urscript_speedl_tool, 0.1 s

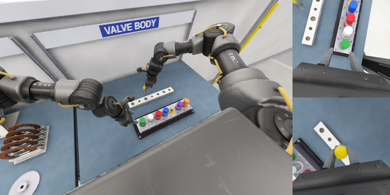R -4 537 489, -28 96 2, 5 0 100, 35. L -68 503 238, 42 88 20, 43 0 -90, 51. Base. Camera 653, 0 80 60, 100 0 0

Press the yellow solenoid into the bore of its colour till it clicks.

speedl(in_tool([-0.161, -0.157, -0.084, 0.13, -0.07, -0.50]), a=5) # right
rq_move(255) # right
speedl(in_tool([-0.208, -0.015, -0.085, 0.00, -0.22, 0.00]), a=5) # left
rq_move(138) # left
set_base([0.000, 0.000, 0.00])
